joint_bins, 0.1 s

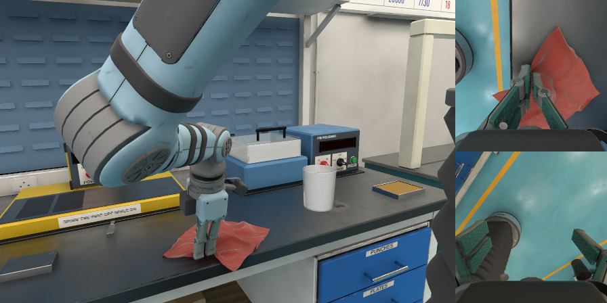R joints 68 21 46 9 -115 -16, 521 -387 281, 0 0 -100, 0 -100 0, 120. L joints -8 46 89 35 -72 142, 306 490 26, 15 19 -97, 62 74 24, 2. Torso joints 442. Camera -171 233 339, 90 37 -21, 37 -93 -4

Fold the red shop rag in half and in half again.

128 128 128 128 128 128 255 128 128 128 128 128 128 0 128
